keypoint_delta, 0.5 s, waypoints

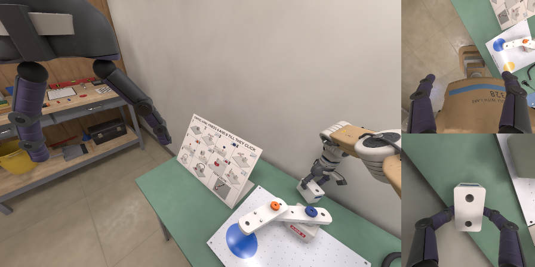R 502 594 420, 0 100 0, -99 0 -17, 44, tips 0 -29 146, 0 31 146. L -123 122 150, 0 100 0, 98 0 22, 126, tips 0 75 146, 0 -74 147. Base. Camera 668, 0 58 81, 100 0 0

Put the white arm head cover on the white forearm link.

R437423490487499488515500513t500524492i500466488 L500500499500500501500500501 B499500500
